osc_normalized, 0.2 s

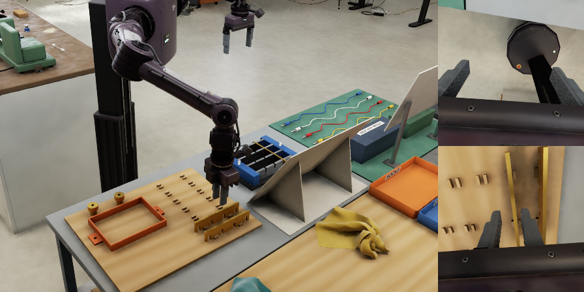R 476 -503 98, 0 0 -100, 78 -62 -1, 26. L 386 47 378, 0 1 -100, -51 -86 -1, 110. Base. Camera 722 -1591 962, -20 83 -52, 97 26 5

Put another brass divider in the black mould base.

[-0.012, -0.049, -0.062, 0.005, -0.008, 0.045, 0.53, 0.001, 0.002, 0.000, 0.000, 0.000, 0.000, -1.00, 0.000, 0.000, 0.000]
